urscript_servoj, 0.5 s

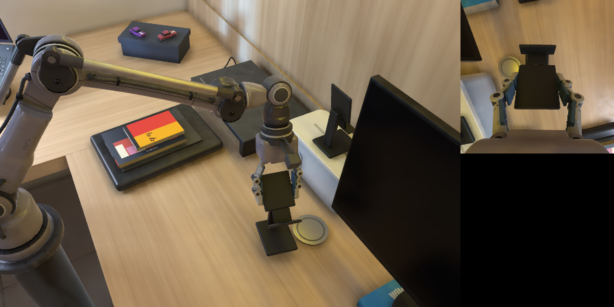R joints 13 38 113 -18 91 91, 523 -190 167, -8 -29 -95, -97 24 0, 69. Camera 174 -624 839, 33 62 -71, 89 -47 1
servoj([0.2198, 0.6562, 1.9803, -0.3069, 1.5823, 1.5917])
rq_move(89)

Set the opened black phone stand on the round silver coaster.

servoj([0.1632, 0.8682, 1.8814, -0.3016, 1.5179, 1.4197])
rq_move(113)
